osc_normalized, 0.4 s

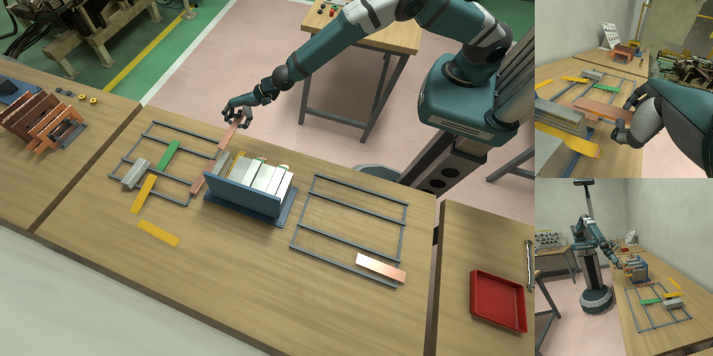R 690 451 150, 6 52 -85, 100 1 8, 11, tips 17 29 107, 18 64 109, 6 45 63. Base. Camera 311 940 842, 23 -44 -87, -89 -45 -1

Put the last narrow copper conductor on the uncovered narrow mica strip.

[-0.195, 0.338, -0.063, -0.011, -0.042, 0.154, 1.00, 0.000, 0.000, 0.000, 0.000, 0.000, 0.000, 0.000, 0.000, 0.000, 0.000, 0.000, 0.000]
